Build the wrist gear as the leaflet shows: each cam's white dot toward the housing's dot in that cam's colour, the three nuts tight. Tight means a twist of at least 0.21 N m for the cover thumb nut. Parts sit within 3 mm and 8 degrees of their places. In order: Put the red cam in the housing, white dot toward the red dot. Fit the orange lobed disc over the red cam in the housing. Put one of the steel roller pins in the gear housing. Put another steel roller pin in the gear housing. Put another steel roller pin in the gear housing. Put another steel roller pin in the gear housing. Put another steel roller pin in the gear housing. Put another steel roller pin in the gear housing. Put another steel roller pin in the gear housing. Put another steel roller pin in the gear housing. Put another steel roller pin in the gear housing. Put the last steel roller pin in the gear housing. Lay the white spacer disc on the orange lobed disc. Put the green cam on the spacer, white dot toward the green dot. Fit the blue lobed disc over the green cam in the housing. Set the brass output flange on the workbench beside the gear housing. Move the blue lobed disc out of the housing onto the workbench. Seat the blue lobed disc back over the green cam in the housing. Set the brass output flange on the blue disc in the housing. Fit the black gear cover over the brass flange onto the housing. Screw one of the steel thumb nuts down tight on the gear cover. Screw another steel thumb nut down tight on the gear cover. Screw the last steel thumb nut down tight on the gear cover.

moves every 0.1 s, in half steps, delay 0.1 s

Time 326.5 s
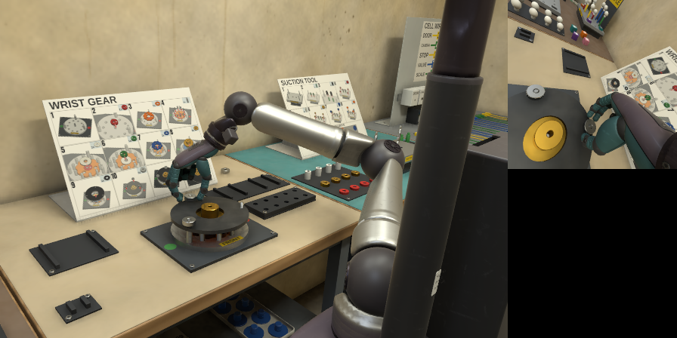C520 R468603485500600500401500488032t516523624i523570625m506570625r490540566l479539559e580577489

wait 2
Rt500504500i500495500m500496500
hold
Rt500504500i500495500m500496500
Rt499504500i500495500m500496500
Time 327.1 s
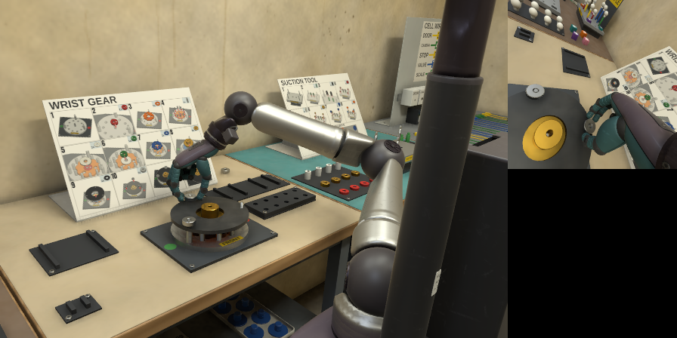C520 R469603485500600500401500488027t516526624i523567625m506567625r490540566l479539559e580577489

Rt499499500i500495500m500496500
Ri500499500m500496500
Rt500502500i500498500m501500500
Rt501517496i499492497m500494497r500500498l500500499
Rt503530490i498485495m499488494r500500497l500500497
hold
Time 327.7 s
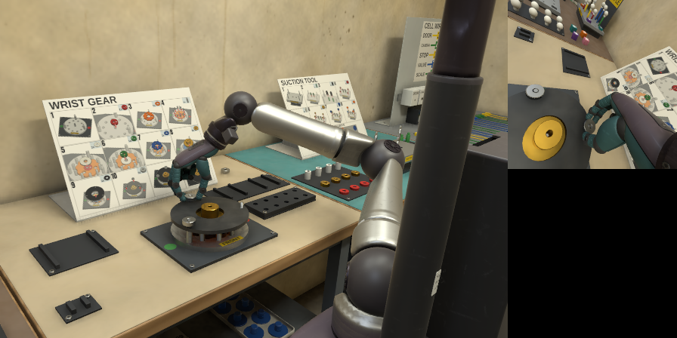C520 R469603485500600500401500488020t515528624i524563625m506563625r490540565l479539559e580577489

Ri498485495m500487495r500500497
Rr500500497l501501498
Rl501501498
R500498497500504500500r500500497l501501498
R500496497500508500500l500500498
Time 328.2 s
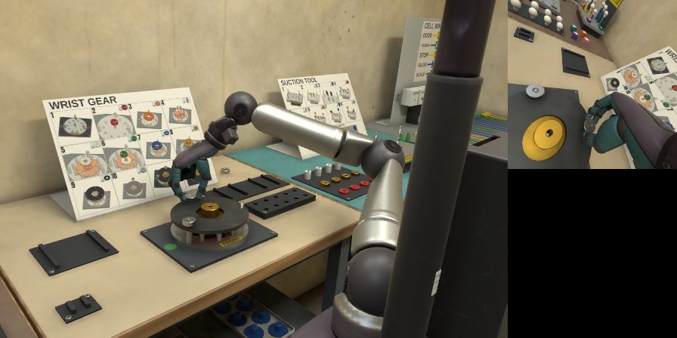C520 R469603485500600500401500488019t515528624i525562625m507562625r490540561l479540555e580577489

R500496497500514500500
R501496499500516500500r500501497l500500498
R501496499501518499500
R501498499501518499500
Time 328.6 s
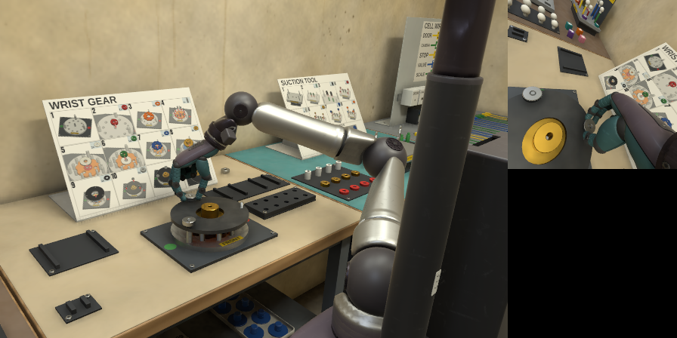C520 R469603485500600500400500494019t514528624i525562625m507563625r490540559l479540553e581575488

R501498499500518500500t505527490r500501499l500501499
R501496499500518500500t506531487i496485494m498485493
R501496499501518501500t507535485i496483493m498484492l500501499
R500496500501518501500t509538483i495481493m498482491r499501499l500501499e504482490
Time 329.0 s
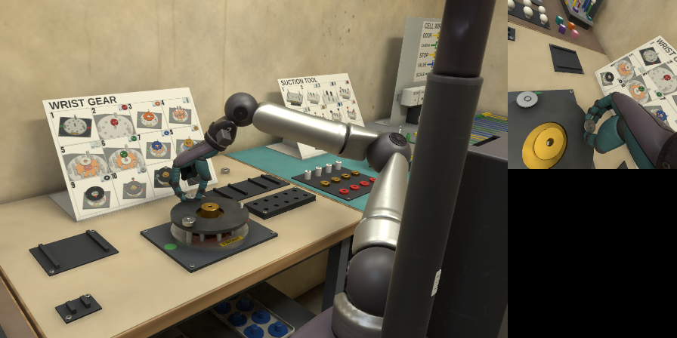C520 R469603485500600500400500504019t513529624i525561625m507563625r490542557l478541552e582572487

R500496500501520501500
R500496500500520500500
R501498501500516500500t511538482i497481492
hold
